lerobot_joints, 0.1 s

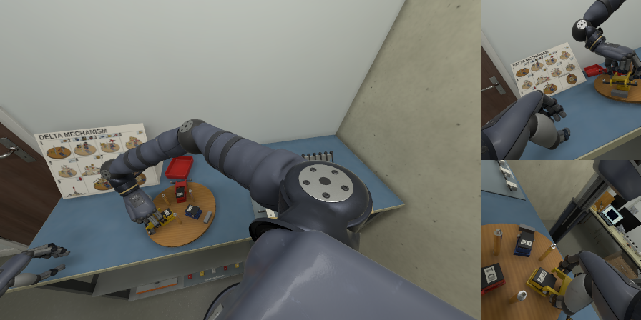R joints 82 14 -112 54 126 -90 -133, 514 -110 76, 0 -1 -100, -98 22 0, 40, tips 15 19 124, 24 73 125, 6 74 125, -10 40 59, -21 39 54. L joints 36 31 -31 73 90 -56 -39, 613 143 101, -1 -47 -88, -68 65 -34, 20, tips 15 -30 124, 21 -64 126, 4 -64 125, -12 -65 122, -27 -67 110. Torso joints 800. Base. Head -55 46. Camera 96 -67 662, 40 -57 -72, -82 -57 0
{"right_j1.pos": 81.7, "right_j2.pos": 13.7, "right_j3.pos": -111.9, "right_j4.pos": 54.4, "right_j5.pos": 125.8, "right_j6.pos": -90.4, "right_j7.pos": -132.6, "right_grip.pos": 41, "right_thumb_x.pos": 14.7, "right_thumb_y.pos": 19.0, "right_thumb_z.pos": 124.3, "right_index_x.pos": 24.1, "right_index_y.pos": 73.5, "right_index_z.pos": 125.5, "right_middle_x.pos": 6.4, "right_middle_y.pos": 73.7, "right_middle_z.pos": 124.8, "right_ring_x.pos": -9.8, "right_ring_y.pos": 40.4, "right_ring_z.pos": 59.2, "right_little_x.pos": -20.7, "right_little_y.pos": 38.5, "right_little_z.pos": 54.3, "left_j1.pos": 35.6, "left_j2.pos": 30.7, "left_j3.pos": -30.9, "left_j4.pos": 73.4, "left_j5.pos": 90.1, "left_j6.pos": -55.9, "left_j7.pos": -38.6, "left_grip.pos": 21, "left_thumb_x.pos": 15.1, "left_thumb_y.pos": -29.6, "left_thumb_z.pos": 124.4, "left_index_x.pos": 21.0, "left_index_y.pos": -64.4, "left_index_z.pos": 125.6, "left_middle_x.pos": 4.1, "left_middle_y.pos": -64.4, "left_middle_z.pos": 125.0, "left_ring_x.pos": -12.5, "left_ring_y.pos": -64.7, "left_ring_z.pos": 121.7, "left_little_x.pos": -27.5, "left_little_y.pos": -66.8, "left_little_z.pos": 109.6, "t1.pos": 799.6, "forward.pos": 0.0, "left.pos": 0.0, "turn_left.pos": 0.0, "pan.pos": -55.5, "tilt.pos": 45.7}

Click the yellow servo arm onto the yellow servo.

{"right_j1.pos": 81.4, "right_j2.pos": 13.6, "right_j3.pos": -112.0, "right_j4.pos": 54.5, "right_j5.pos": 125.5, "right_j6.pos": -89.8, "right_j7.pos": -132.0, "right_grip.pos": 26, "right_thumb_x.pos": 17.8, "right_thumb_y.pos": 53.4, "right_thumb_z.pos": 113.2, "right_index_x.pos": 21.5, "right_index_y.pos": 54.5, "right_index_z.pos": 120.5, "right_middle_x.pos": 5.5, "right_middle_y.pos": 55.4, "right_middle_z.pos": 118.1, "right_ring_x.pos": -10.0, "right_ring_y.pos": 40.6, "right_ring_z.pos": 58.8, "right_little_x.pos": -20.1, "right_little_y.pos": 38.5, "right_little_z.pos": 54.6, "left_j1.pos": 35.6, "left_j2.pos": 30.7, "left_j3.pos": -30.9, "left_j4.pos": 73.4, "left_j5.pos": 90.1, "left_j6.pos": -55.9, "left_j7.pos": -38.6, "left_grip.pos": 20, "left_thumb_x.pos": 15.1, "left_thumb_y.pos": -29.7, "left_thumb_z.pos": 124.4, "left_index_x.pos": 20.9, "left_index_y.pos": -64.1, "left_index_z.pos": 125.6, "left_middle_x.pos": 4.1, "left_middle_y.pos": -64.0, "left_middle_z.pos": 125.2, "left_ring_x.pos": -12.5, "left_ring_y.pos": -65.3, "left_ring_z.pos": 121.7, "left_little_x.pos": -27.4, "left_little_y.pos": -67.5, "left_little_z.pos": 109.5, "t1.pos": 799.6, "forward.pos": 0.0, "left.pos": 0.0, "turn_left.pos": 0.0, "pan.pos": -55.4, "tilt.pos": 45.7}
